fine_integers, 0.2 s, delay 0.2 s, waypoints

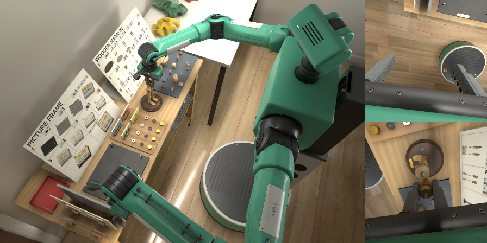R 654 -35 151, 0 0 -100, 100 -5 0, 22. L 436 565 365, 0 0 -100, 0 -100 0, 110. Base. Camera 245 717 1252, 15 -48 -86, -93 -36 4
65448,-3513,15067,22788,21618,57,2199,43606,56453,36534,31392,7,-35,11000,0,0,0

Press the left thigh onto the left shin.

65326,-3271,14722,22730,21648,88,6,43613,56378,36564,31403,11,-21,11000,19,1,-1
